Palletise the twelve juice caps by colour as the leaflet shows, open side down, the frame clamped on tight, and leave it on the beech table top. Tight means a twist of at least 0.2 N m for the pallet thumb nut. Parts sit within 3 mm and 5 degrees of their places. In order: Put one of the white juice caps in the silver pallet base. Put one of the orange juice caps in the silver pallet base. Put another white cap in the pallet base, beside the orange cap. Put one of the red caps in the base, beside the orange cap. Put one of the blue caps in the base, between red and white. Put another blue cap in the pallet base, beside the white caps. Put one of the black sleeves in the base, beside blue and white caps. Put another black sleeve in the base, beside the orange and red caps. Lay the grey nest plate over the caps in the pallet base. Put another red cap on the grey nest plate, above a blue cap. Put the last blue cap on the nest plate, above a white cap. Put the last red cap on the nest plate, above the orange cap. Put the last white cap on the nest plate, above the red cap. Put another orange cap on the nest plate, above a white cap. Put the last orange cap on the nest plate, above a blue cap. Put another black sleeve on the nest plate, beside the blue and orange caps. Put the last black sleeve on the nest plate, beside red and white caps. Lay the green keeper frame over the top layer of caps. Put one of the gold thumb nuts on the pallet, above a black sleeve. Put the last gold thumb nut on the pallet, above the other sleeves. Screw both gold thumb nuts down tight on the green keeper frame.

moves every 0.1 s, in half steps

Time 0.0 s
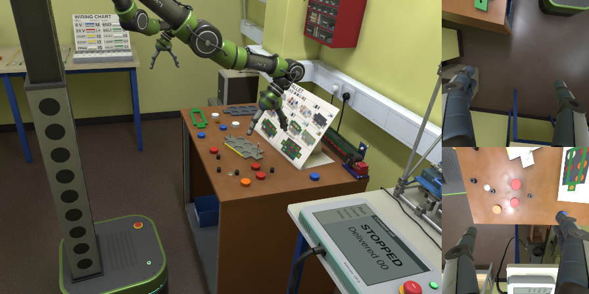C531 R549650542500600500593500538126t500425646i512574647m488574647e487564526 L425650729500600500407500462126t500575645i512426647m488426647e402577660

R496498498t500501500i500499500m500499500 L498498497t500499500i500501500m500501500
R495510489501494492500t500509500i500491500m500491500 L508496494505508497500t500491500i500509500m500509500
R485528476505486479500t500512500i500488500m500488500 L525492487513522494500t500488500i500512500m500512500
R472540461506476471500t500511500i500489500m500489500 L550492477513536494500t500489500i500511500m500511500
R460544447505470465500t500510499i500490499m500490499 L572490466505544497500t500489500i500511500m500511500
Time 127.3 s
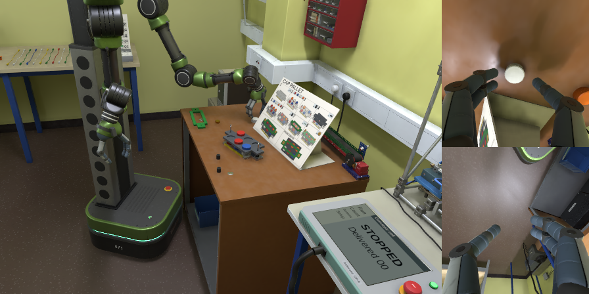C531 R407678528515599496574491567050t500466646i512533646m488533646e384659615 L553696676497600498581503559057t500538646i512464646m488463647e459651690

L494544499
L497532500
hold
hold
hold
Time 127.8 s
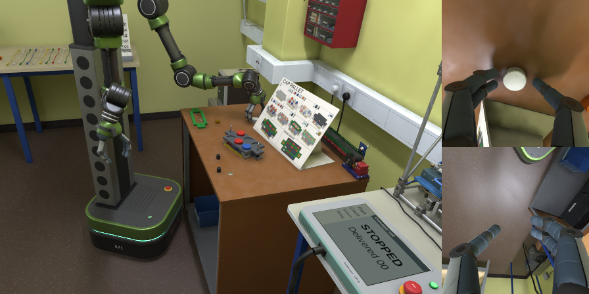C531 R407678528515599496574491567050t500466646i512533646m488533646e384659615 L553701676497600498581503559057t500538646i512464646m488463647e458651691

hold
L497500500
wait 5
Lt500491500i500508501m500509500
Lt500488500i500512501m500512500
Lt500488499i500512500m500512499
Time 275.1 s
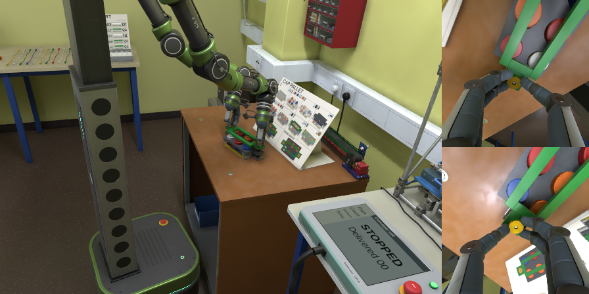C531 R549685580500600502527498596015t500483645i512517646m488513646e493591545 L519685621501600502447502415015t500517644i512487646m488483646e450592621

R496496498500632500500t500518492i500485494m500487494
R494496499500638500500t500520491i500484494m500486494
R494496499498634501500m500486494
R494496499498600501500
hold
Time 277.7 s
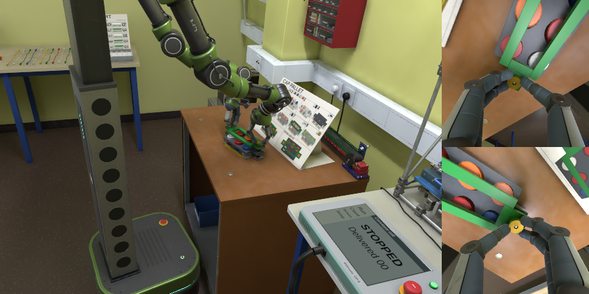C531 R547685580501600499594498466014t500484645i512516646m488512646e494593535 L519685621501600502447502415014t500517644i512488646m488483646e450592621

R497498500502510499500 Lt500486494
R498498501502544499500
R498498501500578500500 Lt500487495
R498498501500576500500
R498498501500552500500
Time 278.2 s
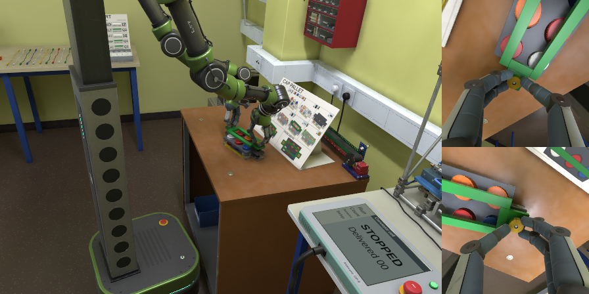C531 R547685580501600498581498441012t500484644i512518646m488509645e490595532 L519685621501600502447502415014t500517644i512488646m488483646e450592621

R501496502502526499500i500481492m500492497 Lt500486494m500513495
Lt500484493i500512495m500515494
Lt500482492i500514494m500516494
R500498500 Lt500487495i500510496m500512496
L497498500500508500500t500485494i500511495m500514495
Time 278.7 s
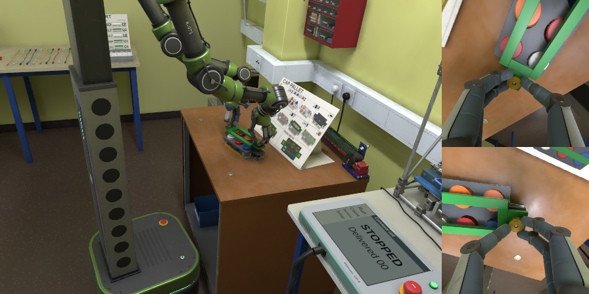C531 R547685580501600499574498433012t500484644i512518646m488509645e489596531 L519685621501600502447502415014t500517644i512488646m488483646e450592621

R497498500 L497498500500542500500t500483493i500513495m500516494
L496498501500582500500t500481491i500515493m500517493
R496498501 L496498501500614500500
L496498501500630500500i500514494
L496496501501638502500t500481492
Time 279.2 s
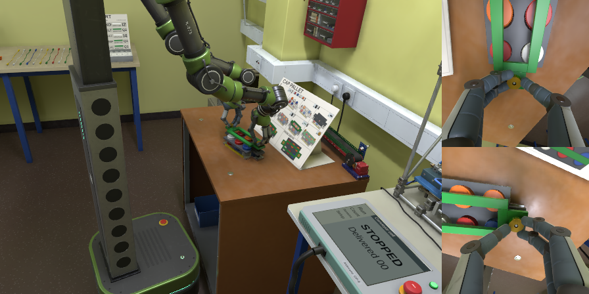C531 R547685580502600499574498433012t500484644i512518646m488509645e488596531 L518685621502600501413502451013t500516644i512488645m488483646e456589619

L496496501500632503500
R497498500i500479491 L496496501500600503500
hold
hold
hold
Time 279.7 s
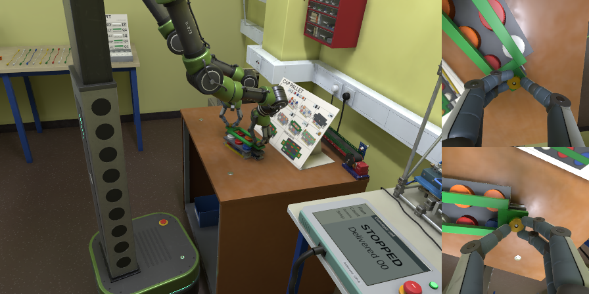C531 R547685580501600499574498433012t500484644i512518646m488509645e488596531 L518685621501600500400501509013t500516644i512489645m488483646e459587616

hold
hold
L497498500500544500500
L496498501500580500500
L496498501500580500500
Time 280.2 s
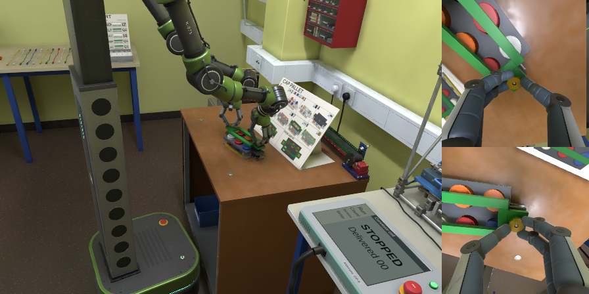C531 R547685580501600499574498433012t500484644i512518646m488510645e488596531 L518685621501600499403502525013t500516644i512489645m488483646e458588615

L497498500500554500500
Rm500493497
hold
hold
hold
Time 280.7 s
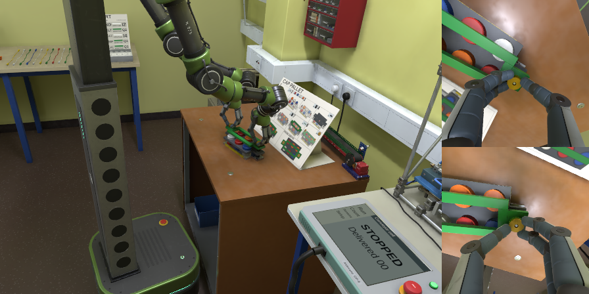C531 R547685580501600499574498433012t500484644i512518646m488510645e488596531 L518685621501600499411501546013t500516644i512489645m488483646e456589613

L497498500500546500500
L496498501500580500500
L496498501500580500500i500511496m500518493
L496498501502554499500i500504499m500520492
Lt500484493i500504498
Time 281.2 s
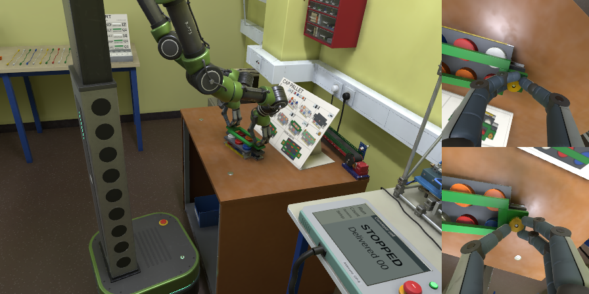C531 R547685580502600499574498433012t500485644i512518646m488510645e488596531 L517685621501600498433502574007t500514644i512499642m488481646e450592612

hold
L500498500
Ri500478490m500494498
hold
Rt500514494i500483493m500495499 Lt500488495m500516494
Rt500505498i500494498m500498499 L500496500t500496498m500506498
R498496501t500499500i500501500m500501500 Lt500501500i500499500m500499500
R500494500t500498500i500502500m500502500 L500494500t500502500i500497500m500498500
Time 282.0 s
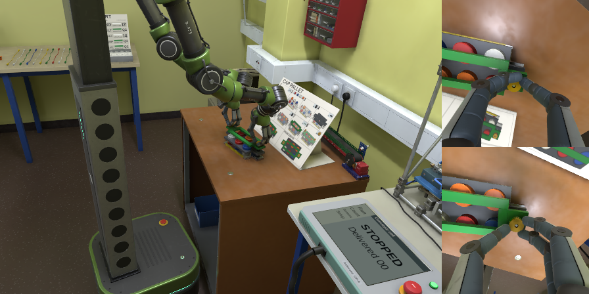C531 R547685580501600499574498433016t500483645i512520647m488511646e488596531 L517685621501600499436502577008t500516644i512502640m488480647e449593611

R500492500t500497500i500503500m500503500 L500492500t500503500i500496501m500497500
R500484500t500496500i500503500m500504500 L499486498t500503500i500495501m500496500
R497476500t500488500i500510500m500517500 L497476500t500513500i500479504m500489500
R497456500t500490501i500507500m500517501 L494452499t500513501i500477505m500493500
R493436497m500512501 L487428499t500509501i500479505m500496500
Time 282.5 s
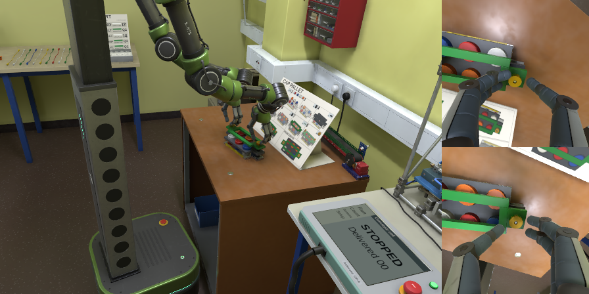C531 R547680580501600499574498433038t500472645i512528647m488526646e487597530 L518680621501600499436502577036t500529645i512481644m488471647e448593611

R485416486500502497500 L455416502500506493500i500487503
R470406472502504496500t500499500 L418412502502510486500
R454402456504506495500t500499500 L389408503502516479500
R443404447504506495500 L380400500503518473500i500498500
R434406441504506495500 L386398502502520469500
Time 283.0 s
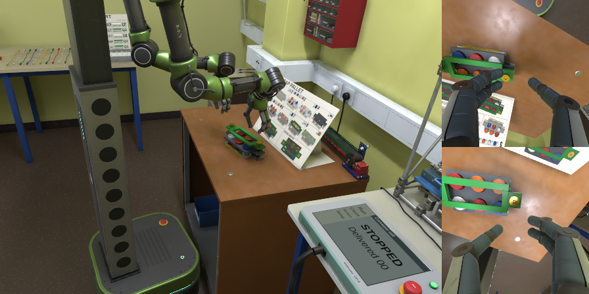C531 R541663574505600501572497431041t500470645i512529647m488528647e475601523 L503663621513599499443508582042t500530645i512472647m488471647e423601612

R432414438503506493500 L402404503502520469500
R432432438503506493500 L432430504501516477500
R438454444 L461458503
R454476459500504497500
hold
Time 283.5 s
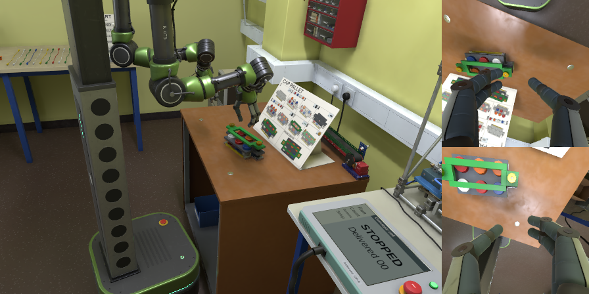C531 R529652563508600503569496428041t500470645i512529647m488528647e459602515 L492652622525597498451514586042t500530645i512471647m488471647e402602613

R487496489
R497498495500500500500
hold
hold
hold
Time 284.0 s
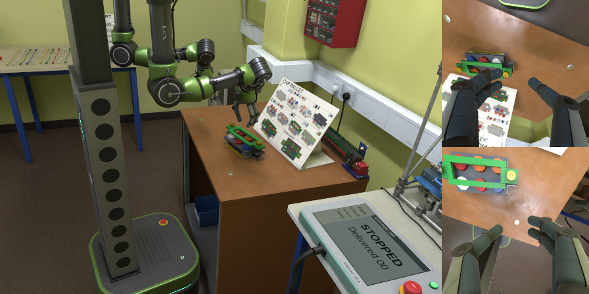C531 R529652563508600503569496428041t500470645i512529647m488528647e458602515 L492652622525597498451514586042t500530645i512471647m488471647e401602613

hold
hold
hold
hold
hold
